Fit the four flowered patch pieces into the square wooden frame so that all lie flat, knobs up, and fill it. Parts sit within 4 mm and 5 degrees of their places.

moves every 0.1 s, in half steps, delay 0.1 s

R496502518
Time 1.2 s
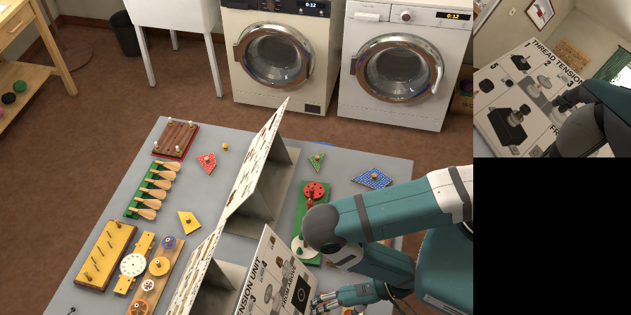C549 R532813377453588494412452499096t515488623i521606624m504606625e519716383

hold
Ri501500500
Ri502500500m501500500
Rm502500500
hold
hold
Ri501500500
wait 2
R499506527497504497500
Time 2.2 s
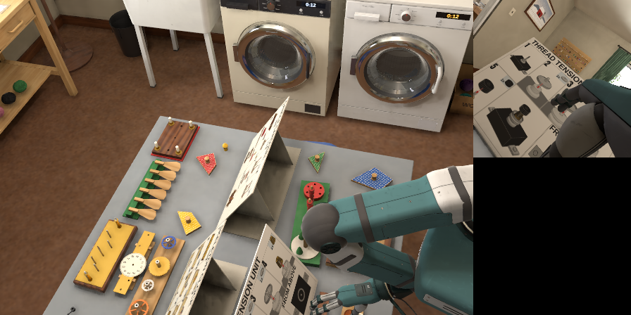C549 R532813377452588494412452499096t515488623i524605624m506606625e519715383

R505508542494512494500
R510512558492522491500
R516514573489528488500
R522516581487536487500
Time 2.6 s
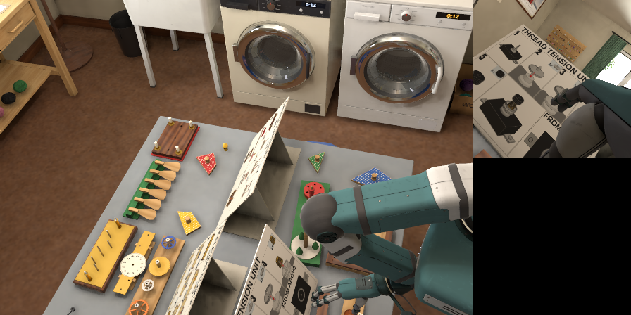C549 R534814384456590496411457512096t515488623i524605624m506606625e519716389

R527518589484544486500
R532520595483548488500
R530518588484548491500
R519512557489530494500
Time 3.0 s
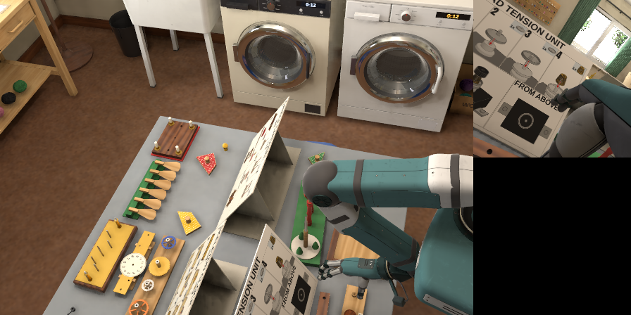C549 R541818401463593498417469546096t515488623i524605624m506606625e522715411

R507506523
hold
hold
hold
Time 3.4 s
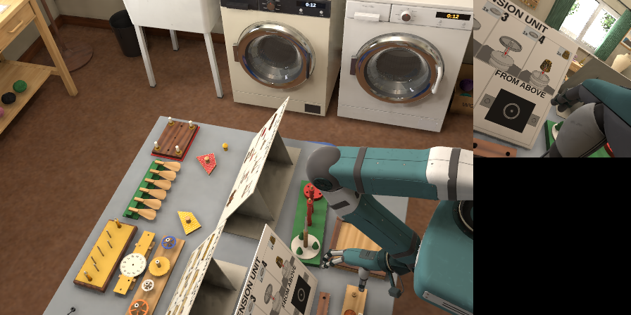C549 R543818406465594497421472554096t515488623i524605624m506606625e525715419

hold
hold
R493506496
R493506496
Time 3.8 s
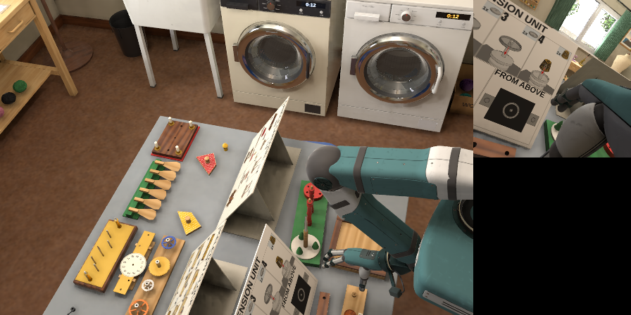C549 R543818406465594498421471554096t515488623i524605624m506606625e525715419

hold
hold
R496504501500500500500
hold
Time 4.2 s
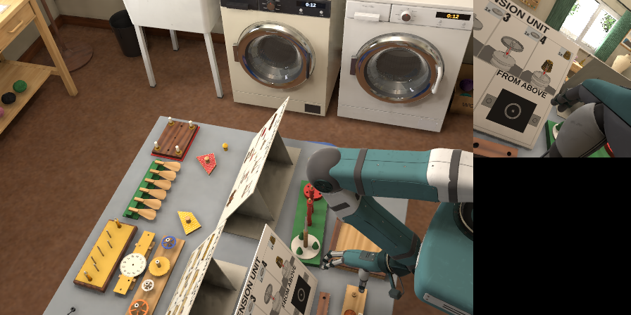C549 R542818405465594498421471554096t515488623i524605624m506606625e525715419

B499500496
B496500486
B493500473
R501504504 B490500460
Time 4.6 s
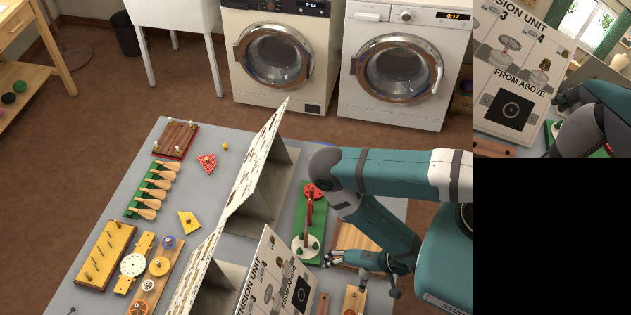C549 R544819407465593498422471556096t515488623i524605624m506606625e526715420

B487501448
B484501438
B482501432
R497502495 B481501429
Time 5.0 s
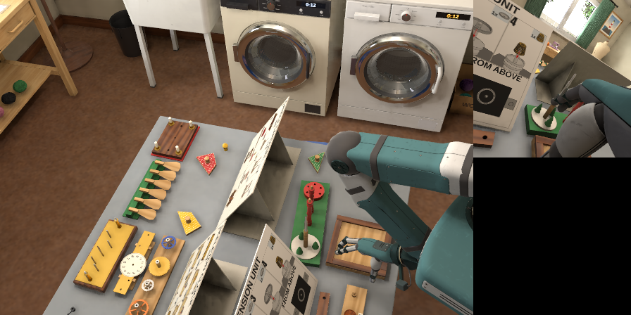C549 R555819416465593504432471568096t515488623i524605624m506606625e538715430

B480502426
B481502426
B482502431
B484501436
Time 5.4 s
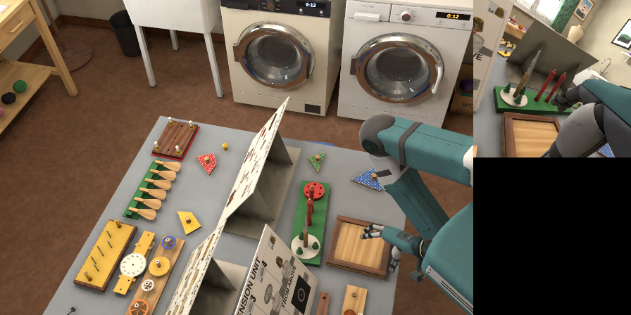C549 R572819425466593512449472581096t515488623i524605624m506606625e557716440

B486501443
B487501454
B490501467
B494501480
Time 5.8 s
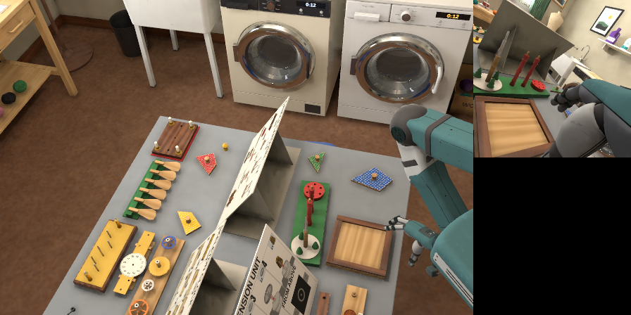C549 R587819428469593517462471588096t515488623i524605624m506606625e574717445

hold
R454502472
hold
hold
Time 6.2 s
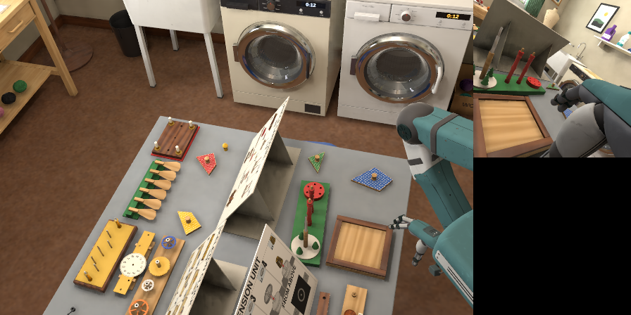C549 R589819428469593518464471589096t515488623i524605624m506606625e578717446

hold
R457490496496510501500 B500500500
R453480522491520503500
R451486553484530505500
